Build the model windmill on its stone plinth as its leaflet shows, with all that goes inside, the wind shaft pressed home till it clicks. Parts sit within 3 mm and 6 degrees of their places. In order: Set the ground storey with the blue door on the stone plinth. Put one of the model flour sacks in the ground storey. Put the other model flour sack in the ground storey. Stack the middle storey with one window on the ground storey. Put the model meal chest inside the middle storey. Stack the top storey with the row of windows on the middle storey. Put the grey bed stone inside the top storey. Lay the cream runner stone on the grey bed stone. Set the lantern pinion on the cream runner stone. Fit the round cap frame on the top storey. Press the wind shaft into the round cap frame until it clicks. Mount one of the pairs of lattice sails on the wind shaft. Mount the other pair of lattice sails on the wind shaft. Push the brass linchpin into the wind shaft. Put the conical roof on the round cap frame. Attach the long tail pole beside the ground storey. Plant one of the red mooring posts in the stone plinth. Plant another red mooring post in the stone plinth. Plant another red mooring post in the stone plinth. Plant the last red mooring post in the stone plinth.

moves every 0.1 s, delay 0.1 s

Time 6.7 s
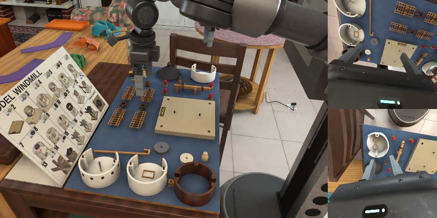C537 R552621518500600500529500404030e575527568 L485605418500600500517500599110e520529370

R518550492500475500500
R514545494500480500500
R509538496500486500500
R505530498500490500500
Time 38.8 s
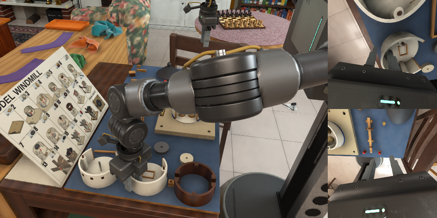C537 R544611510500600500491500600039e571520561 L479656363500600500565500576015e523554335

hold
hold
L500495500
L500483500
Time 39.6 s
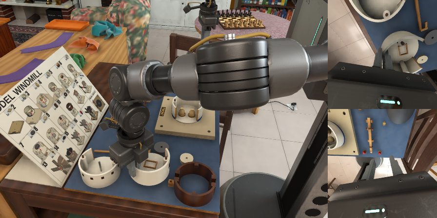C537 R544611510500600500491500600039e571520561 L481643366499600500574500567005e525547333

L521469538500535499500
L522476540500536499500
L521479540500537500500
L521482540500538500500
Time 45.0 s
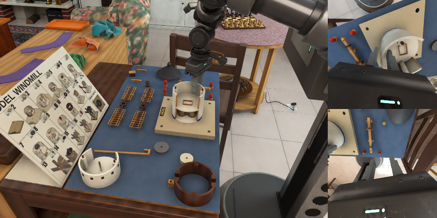C537 R544612510500600500491500600039e571520561 L532636458500600500435500424025e529528409

R482494504500500502500 L500480500
R465494508500500503500 L498468490
R447498512499500505500 L496462472
R435505515499501506500e487509491 L494462454
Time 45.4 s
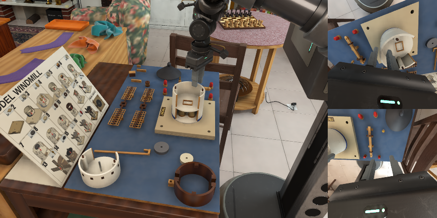C537 R532610514496600499490501600039e570521560 L532625454500600500435500424025e529520402

R430510515499501508500e484511488 L493467443
R430515515500501509500 L492473437
R433521515500500509500 L493477434499500500500e505477438
R435528515500500509500 L493481434e509480438
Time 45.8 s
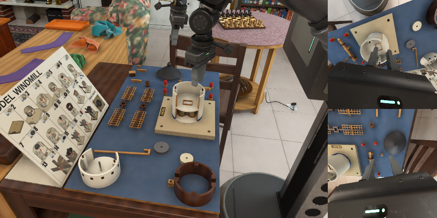C537 R504616520486599498491500600039e562527554 L528613430500600500436500423025e529509378

R438533515499500510500 L493486433e511487436
R439539515499501510500 L492491431e511495433
R442541514499501510500 L492497432e509508430
R445542512500501509500 L492501434e510516432
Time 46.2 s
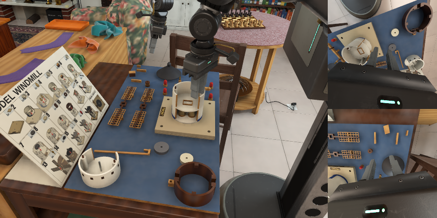C537 R480630527475597497492501600039e553540546 L525609404500600500435500424025e533507351

R450540511500501508500 L493504438e511524435
R458535509500500506500 L495504451e511520451
R468531508500500505500 L497504468
R479524505500500504500 L499502485
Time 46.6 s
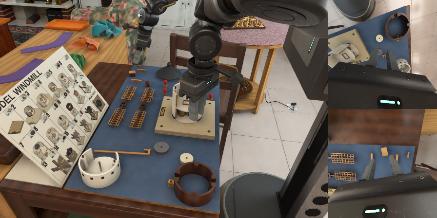C537 R465643530468595497492500600039e547553537 L522610384500600500436500424025e536513332

R489517503 L500501496
R496510502 L500500500
R499505500
hold
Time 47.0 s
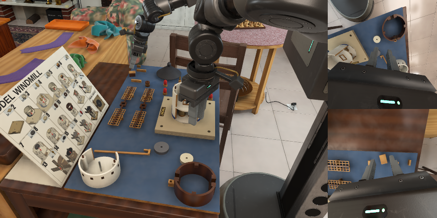C537 R461649532466594497492500600039e544562530 L522611382500600500435500424025e537515329

hold
hold
hold
hold
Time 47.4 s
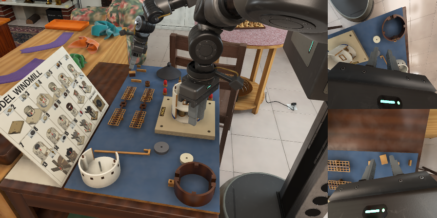C537 R460649531466594497492500600039e544562530 L522611382500600500436500424025e537515329

hold
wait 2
R500507501500499500500
R500514501500498500500
R501522501500497500500
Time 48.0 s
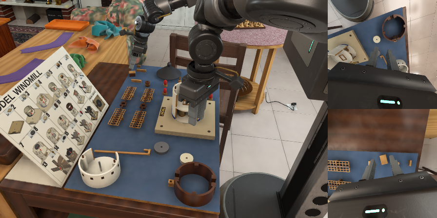C537 R460651532466594497492500600039e544564529 L522611382500600500436500424025e537515329

R500523500500497500500
R500519500
R500512499
hold
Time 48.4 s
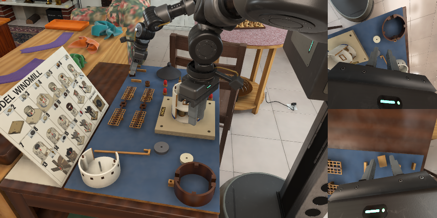C537 R460658532466594496488500599039e544570527 L522611382500600500436500424025e537515329

hold
hold
R500500501
hold
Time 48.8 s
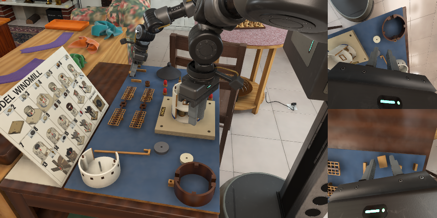C537 R460660532466594496488500599039e544572526 L522611382500600500436500424025e537515329

hold
R500500500500500500460
hold
hold
hold
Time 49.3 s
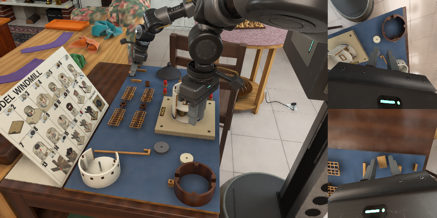C537 R460660532466594496488500599021e544572526 L522611382500600500436500424025e537515329

hold
hold
R502493498
R504481496
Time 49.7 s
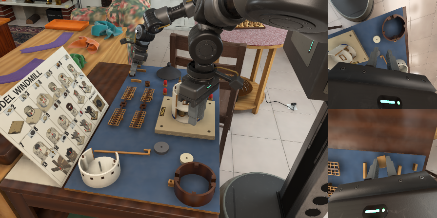C537 R460660532466594496488500599021e544572526 L522611382500600500436500424025e537515329

R510470487500501500500e505472526
R521464473499502500500
R529461460500503499500
R534460455500503499500
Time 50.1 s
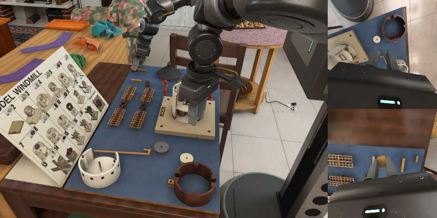C537 R467646522465594497491500600021e547558539 L522611382500600500436500424025e537515329

R535462453500504499500
R534464454500504499500
R535466454500505499500
R536468452499505499500
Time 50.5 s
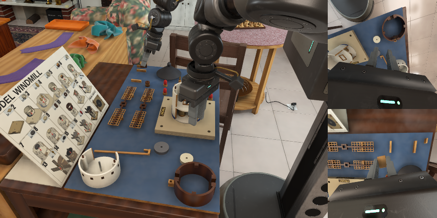C537 R480631503465594499497500600021e549547541 L522611382500600500436500424025e537515329

R537471451499505499500e496473482
R538474449500505499500
R539478448500505499500
R539482447500505499500e493475463
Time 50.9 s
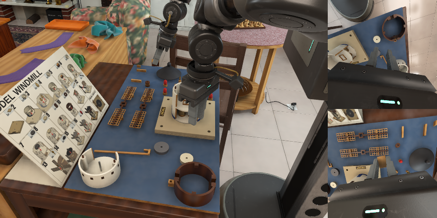C537 R495620483465594501504500600021e547537533 L522611382500600500436500424025e537515329

R539486447500505499500e494469452
R540491447500505499500e496470447
R542498446500504499500e498475442
R540507447500504499500e497488442
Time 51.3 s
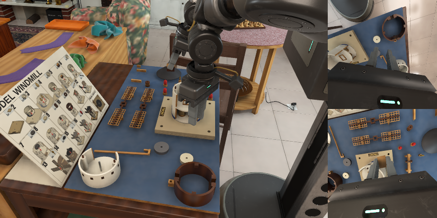C537 R510616462465594503510501599021e545526513 L522611382500600500436500424025e537515329

R536519453500504499500e495504445
R528531463500503499500e493520455
R518537476500502500500e493526467
R509536488e494526480
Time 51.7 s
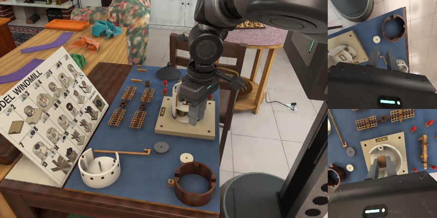C537 R521625447466594505514500599021e543528498 L522611382500600500436500424025e537515329

R504528496499501500500
R501518500
R500509500
hold
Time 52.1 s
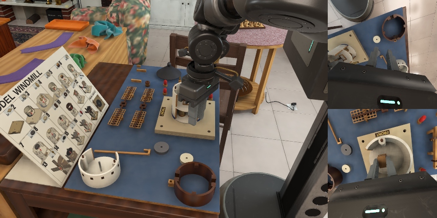C537 R522635445466594505516501599021e541537492 L522611382500600500435500424025e537515329

R500501500
hold
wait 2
R500501500501500500500
R500503500501499500500
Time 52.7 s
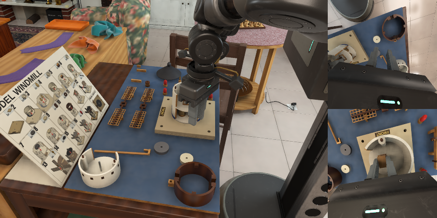C537 R522635445466594505515501599021e541538492 L522611382500600500436500424025e537515329

R501504500
R500504500
R500505500
R500505500
